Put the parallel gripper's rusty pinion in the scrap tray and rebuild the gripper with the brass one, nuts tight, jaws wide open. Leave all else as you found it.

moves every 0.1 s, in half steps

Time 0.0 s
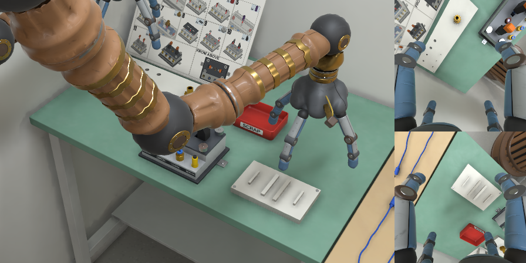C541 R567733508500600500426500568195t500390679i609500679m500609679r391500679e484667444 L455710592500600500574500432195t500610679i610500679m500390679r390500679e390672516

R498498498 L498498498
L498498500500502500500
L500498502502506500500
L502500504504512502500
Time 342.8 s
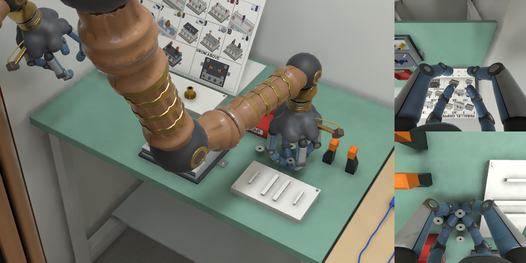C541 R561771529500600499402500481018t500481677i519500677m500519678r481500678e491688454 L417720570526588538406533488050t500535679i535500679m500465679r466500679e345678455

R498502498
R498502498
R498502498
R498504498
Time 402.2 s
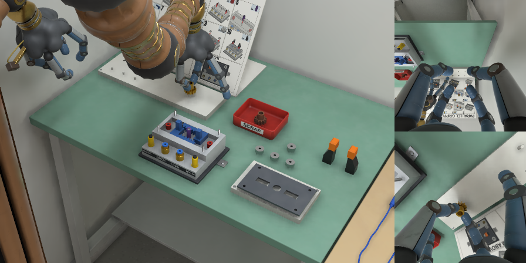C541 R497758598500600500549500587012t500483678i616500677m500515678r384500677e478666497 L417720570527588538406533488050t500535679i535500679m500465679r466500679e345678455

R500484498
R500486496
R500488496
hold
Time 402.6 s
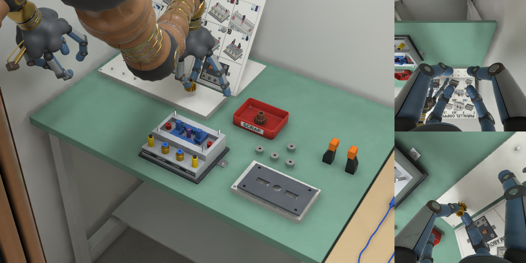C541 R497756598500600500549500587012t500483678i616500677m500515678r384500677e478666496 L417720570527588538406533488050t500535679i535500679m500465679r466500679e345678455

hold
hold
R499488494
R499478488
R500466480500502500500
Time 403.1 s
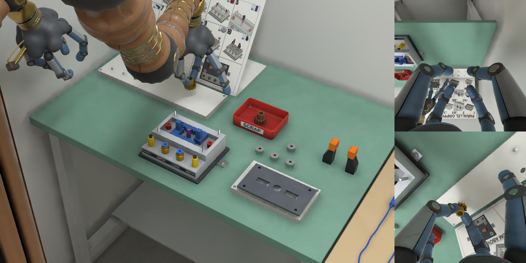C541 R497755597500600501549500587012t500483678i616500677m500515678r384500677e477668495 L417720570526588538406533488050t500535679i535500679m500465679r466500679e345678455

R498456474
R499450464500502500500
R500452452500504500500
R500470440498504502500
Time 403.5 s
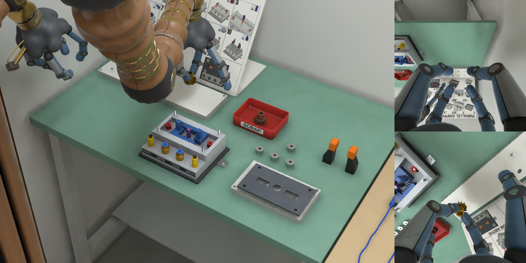C541 R496744589500600502550499586012t500483678i616500677m500515678r384500677e476675486 L417720570527588538406533488050t500535679i535500679m500465679r466500679e345678455

R498490432498504502500
R499500426498506500500
R497502425498506500500
R497500425498506500500
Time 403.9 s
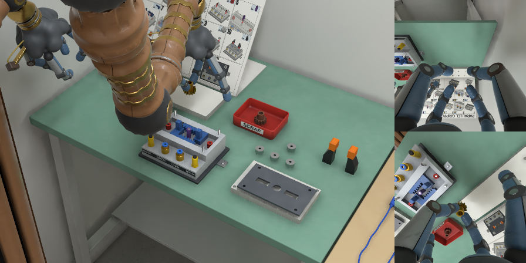C541 R496743574500600501554499584012t500483678i616500677m500515678r384500677e474683472 L417720570527588538406533488050t500535679i535500679m500465679r466500679e345678455

R499498426
R501498426498504500500
R501502428498506502500
R499502428498506502500
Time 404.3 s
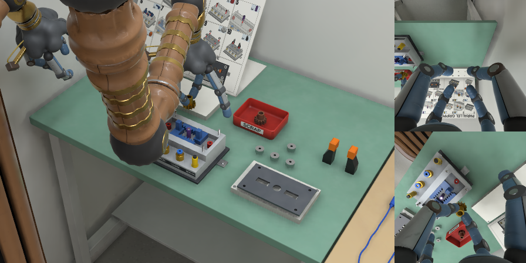C541 R496743559500600501557499582012t500483678i616500677m500515678r384500677e473689458 L417720570527588538406533488050t500535679i535500679m500465679r466500679e345679455

R498502430498506500500
R499512442
R500522460498502500500
R500524478
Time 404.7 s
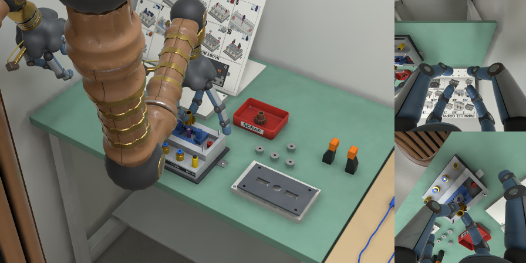C541 R496745547500600501559500581012t500483678i616500677m500515678r384500677e471692446 L417720569527588538406533488050t500535679i535500679m500465679r466500679e346679455

R501520492
hold
hold
R498498498
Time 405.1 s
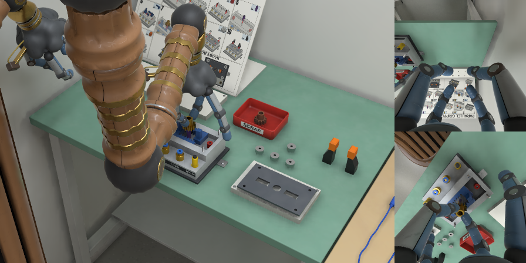C541 R496748546500600500559500580012t500483678i616500677m500515678r384500677e471692446 L417720570526588538406533488050t500535679i535500679m500465679r466500679e346679455

hold
hold
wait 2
R500500500
hold
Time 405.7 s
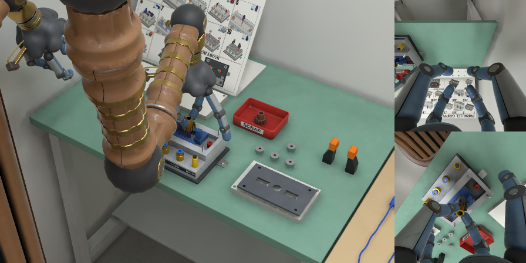C541 R496749546500600500559500580012t500483678i616500677m500515678r384500677e471692446 L417720570526588538406533488050t500535679i535500679m500465679r466500679e346679455

hold
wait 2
R500502496
R500504498
hold
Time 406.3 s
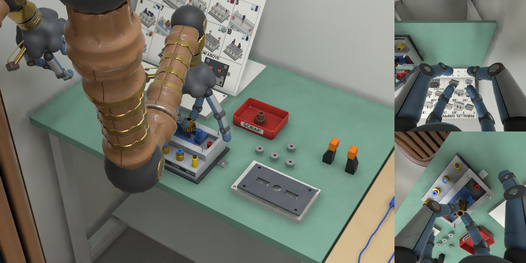C541 R496749546500600500559500580012t500483678i616500677m500515678r384500677e471692446 L417720570526588538406533488050t500535679i535500679m500465679r466500679e346679455

R498502498502500500500
R498502498
R498502498
R498502498
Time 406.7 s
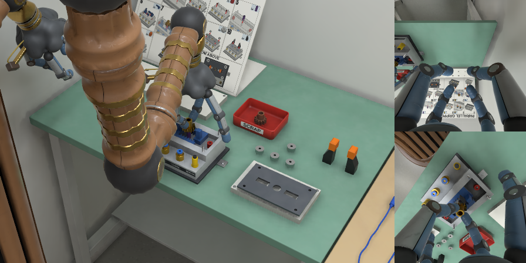C541 R496750546500600501559500580012t500483678i616500677m500515678r384500677e471692445 L417720570526588538406533488050t500535679i535500679m500465679r466500679e346679455

R500502498
R500502498
R500502498
R500504496
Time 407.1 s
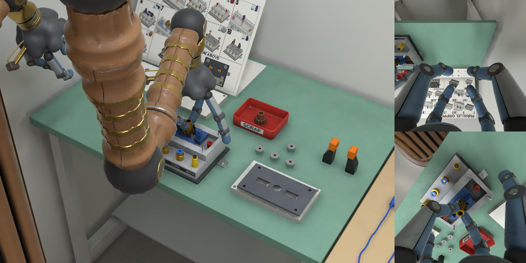C541 R496751546500600501559500580012t500483678i616500677m500515678r384500677e471693445 L417720570526588538406533488050t500535679i535500679m500465679r466500679e346679455

R500504496
R500504498
R498504498
R498504498
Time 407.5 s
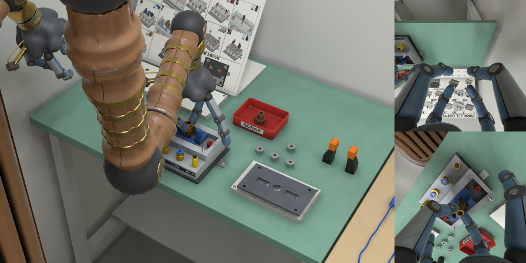C541 R496753546500600501559500580012t500483678i616500677m500515678r384500677e471693445 L417720570526588538406533488050t500535679i535500679m500465679r466500679e346679455

R498504498
R500504498
R500504498
R500502498
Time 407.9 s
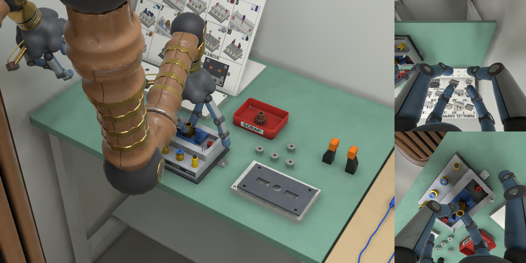C541 R496754546500600501559500580012t500483678i616500677m500515678r384500677e471693445 L417720570526588538406533488050t500535679i535500679m500465679r466500679e346679455

R500502498
R500502498
R500502498
R500504498
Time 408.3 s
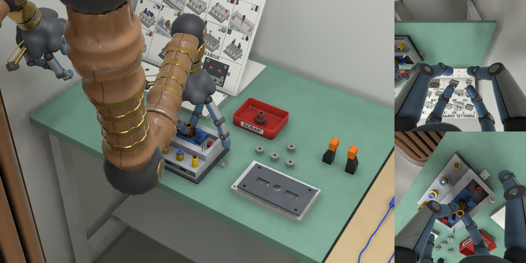C541 R496755546500600501559500580012t500483678i616500677m500515678r384500677e471693445 L417720570526588538406533488050t500535679i535500679m500465679r466500679e346679455

R500506498
R498504498
R498504498
R500506498
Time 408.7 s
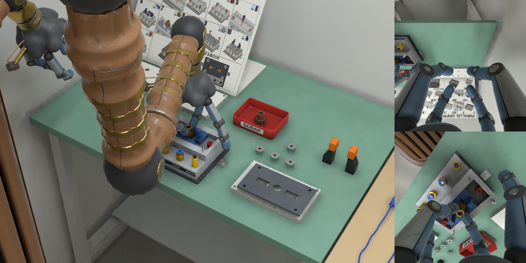C541 R496756546500600501559500580012t500483678i616500677m500515678r384500677e471693445 L417720570526588538406533488050t500535679i535500679m500465679r466500679e346679455

R500504498
R500502498
R498504498
R498504498
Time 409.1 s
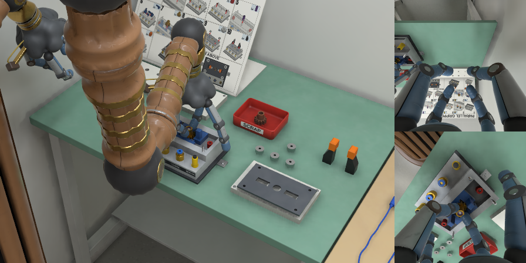C541 R496757546500600501559500580012t500484678i616500677m500515678r384500677e471693445 L417720570526588538406533488050t500535679i535500679m500465679r466500679e346679455

hold
R500498498
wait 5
R498498496500496500500
R498498496500490500500
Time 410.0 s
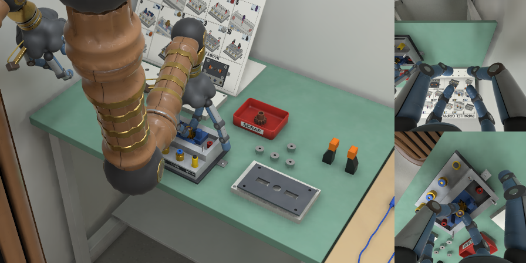C541 R496757546500600501558500581012t500483678i616500677m500515678r384500677e471693445 L417720570526588538406533488050t500535679i535500679m500465679r466500679e346679455

R498498498500484500500
R500500498500480500500
R500500498500478500500
R500498498500480500500
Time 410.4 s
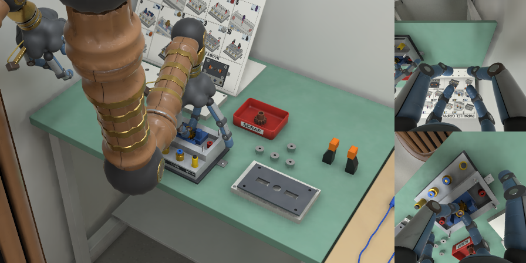C541 R496757546499600500546500589012t500484678i616500677m500515678r384500677e471693445 L417720570526588538406533488050t500535679i535500679m500465679r466500679e346679455

R500498498500484500500
R500500498500488500500
hold
hold
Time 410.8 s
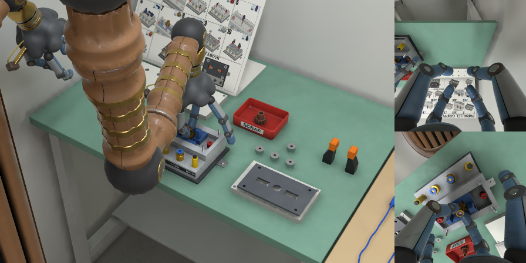C541 R496757546499600500538500593012t500483678i616500677m500515678r384500677e471693445 L417720570526588538406533488050t500535679i535500679m500465679r466500679e346679455

Rt500510494i499500500m501486492
Rt500504498i499500500m500495497
Rt500499500i501500500m500501500
Rt500499500i501500500m500501500
Rt500498500m500502500
Rt500498500m500502500
Rt500494500i505500497m500506500r495500497
Rt500491500i516500491m500510500r483500491
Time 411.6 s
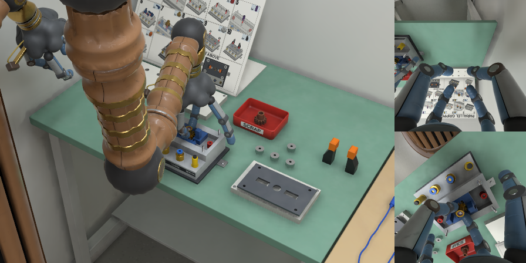C541 R496757546499600500538500592019t500480678i617500677m500518678r384500677e471693445 L417720570526588538406533488050t500535679i535500679m500465679r466500679e346679455

Ri521500487r480500488
Ri518500488m500506501r481500488
Ri514500490r486500489
Ri509500493r490500492
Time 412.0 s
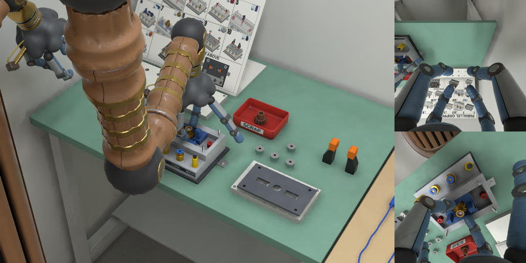C541 R496757546499600500538500592036t500472678i638500664m500528678r362500664e471693445 L417720570526588538406533488050t500535679i535500679m500465679r466500679e346679455

Ri506500495
R498494498
R498490496
R500482496r499500499
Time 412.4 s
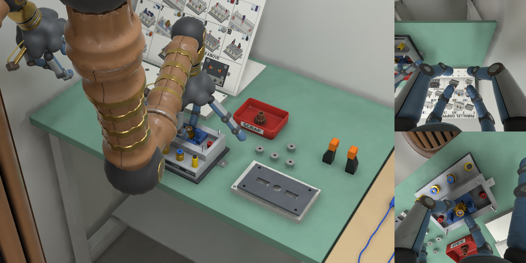C541 R495757546499600500538500592037t500472678i645500658m500528679r355500658e471693445 L417720570526588538406533488050t500535679i535500679m500465679r466500679e346679455

R500474498
R500466498
R500466498
R500478498500498500500
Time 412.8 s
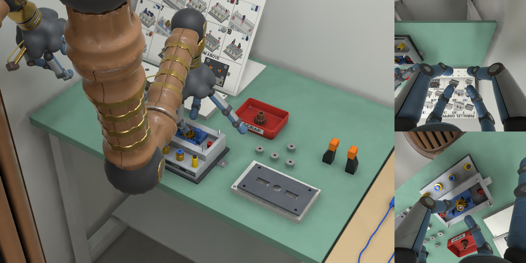C541 R496751546499600500538500592037t500472678i646500658m500528679r354500657e471693445 L417720570526588538406533488050t500535679i535500679m500465679r466500679e346679455

hold
hold
R502494496500496500500t500497501m500504500
R507488493500492500500t500491501m500509500
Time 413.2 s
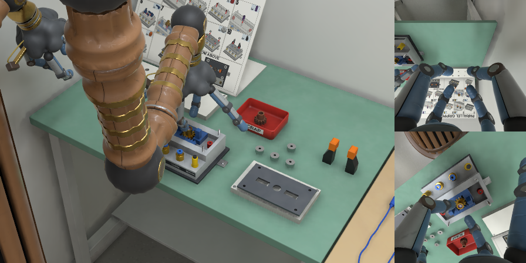C541 R496749546499600500536500593038t500471678i646500658m500529679r354500657e472692445 L417720570526588538406533488050t500535679i535500679m500465679r466500679e346679455

R513482485500484500500t500486500m500514500
R522480480500478500500t500483500m500517500
R530486475500474500500t500483500m500518500
R535492471500470500500t500483500m500519500
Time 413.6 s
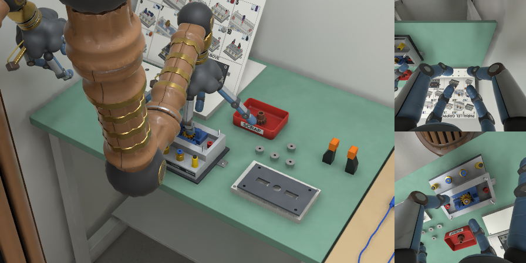C541 R501745542499600500521500598075t500452679i646500658m500546679r354500657e472693443 L417720570527588538406533488050t500535679i535500679m500465679r466500679e346679455

R537496467500468500500t500483500m500519500
R537498467500468500500t500483500m500519500
R537500467500468500500t500483500m500518500
R537502467500468498500t500482500m500518500
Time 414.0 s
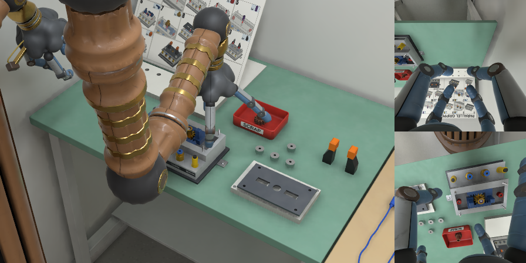C541 R509745535499600501496499600120t500430679i646500658m500569679r354500657e473693440 L417720570526588538406533488050t500535679i535500679m500465679r466500679e346679455

R537500467500470498500t500482500m500518500
R537498467498470500500t500483500m500518500
R539500465498468500500t500483500m500518500
R538500463500468500500t500482500m500518500
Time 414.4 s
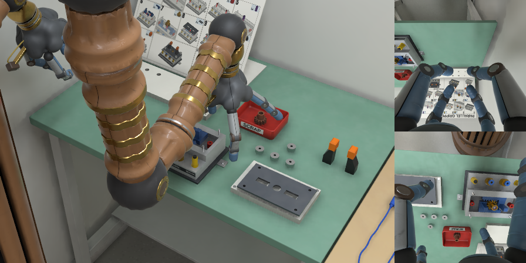C541 R517745528499600500471500596165t500407679i646500658m500592679r354500657e473694437 L417720570526588538406533488050t500535679i535500679m500465679r466500679e346679455

R538498463500470498500t500485500m500518499
R539498465500470498500t500491500
R539500465500468500500t500493499
R537500465500468500500t500497499
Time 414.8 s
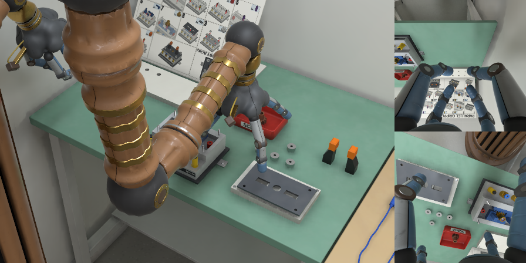C541 R526745521499600500449499586195t500391679i646500658m500610678r354500657e473694434 L417720569526588538406533488050t500535679i535500679m500465679r466500679e346679455

R537500465500470498500t500499500
R535500467500470498500
R537500467498468500500
R541504468498470500500
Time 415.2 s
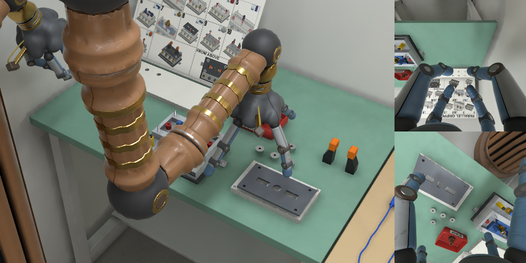C541 R535745514499600500429499571195t500390679i646500658m500610678r354500657e474694432 L417720569526588538406533488050t500535679i535500679m500465679r466500679e346679455

R548512462500472498500
R552520459500474498500
R548530462500484500500
R537534469
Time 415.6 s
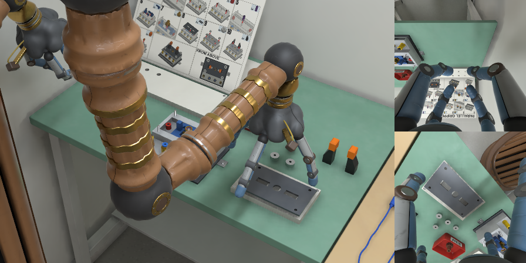C541 R545749506499600500418499557195t500390679i646500658m500610678r354500657e475694432 L417720569526588538406533488050t500535679i535500679m500465679r466500679e346679455

R524528476500500498500
R514518483
R505508492
hold
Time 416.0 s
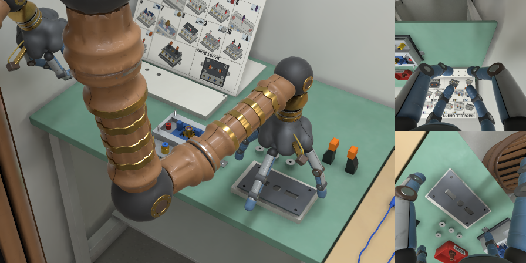C541 R550755502499600500417499556195t500390679i646500658m500610678r354500657e475694431 L417720569526588538406533488050t500535679i535500679m500465679r466500679e346679455

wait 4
R498498500
hold
hold
hold
Ri499500501r502500502
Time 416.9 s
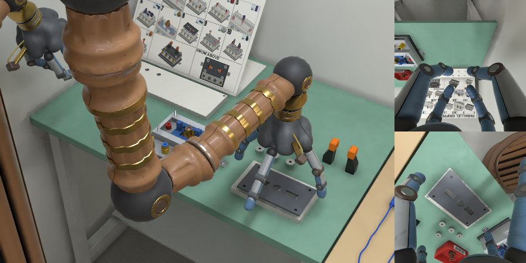C541 R550755502499600500417500556195t500390679i646500658m500610678r354500657e475694431 L417720569526588538406533488050t500535679i535500679m500465679r466500679e346679455

Ri490500508r510500508
Ri478500516r523500516
Ri469500518r530500518
Ri474500514r526500514
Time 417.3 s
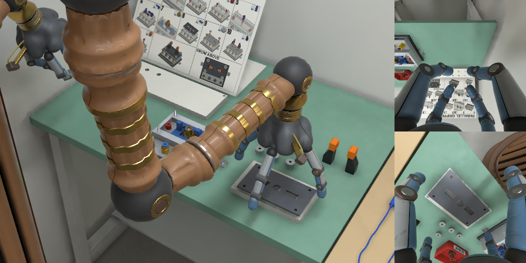C541 R550755502499600500417500556195t500390679i620500675m500610678r379500675e475694431 L417720569526588538406533488050t500535679i535500679m500465679r466500679e346679455

Ri484500507r516500507
hold
hold
Ri499500500
R498504500t500505500i494500500m500494501r505500500
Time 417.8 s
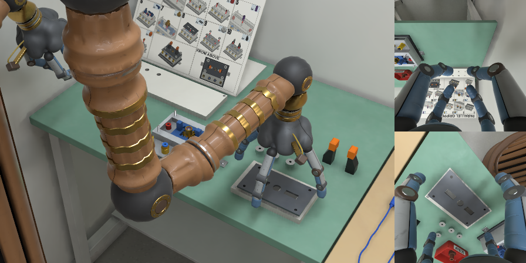C541 R550755502499600500417500556195t500390679i609500679m500610678r391500679e475694431 L417720569526588538406533488050t500535679i535500679m500465679r466500679e346679455

R498510500i495500500
R498520500i496500500m500494501r504500500
R498528500t500503500i498500500m500497500r503500500
R498532498i495500501m500495501r505500501
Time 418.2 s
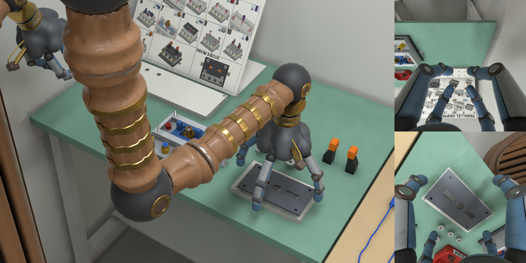C541 R549760503499600499417500556186t500397679i603500679m500603679r397500679e475694431 L417720569526588538406533488050t500535679i535500679m500465679r466500679e346679455

R498532498t500499500i499500500m500500499r501500500
R498526498t500501501i497500501m500497501r503500501
R500522498t500508501i489500502m500488502r512500502
R500516498t500502500i499500500m500498500r501500500
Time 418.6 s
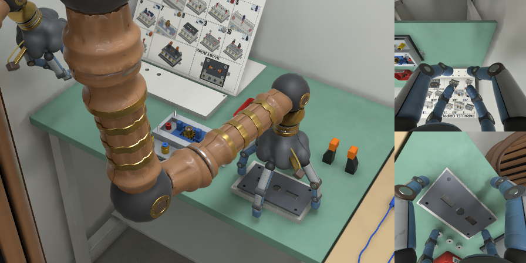C541 R549766502499600499417500556174t500401680i596500681m500595681r405500681e475694431 L417720569526588538406533488050t500535679i535500679m500465679r466500679e346679455

R498510498t500498499i504500499m500505499r495500499
Ri507500498r492500498
R498500500t500498499
hold
hold
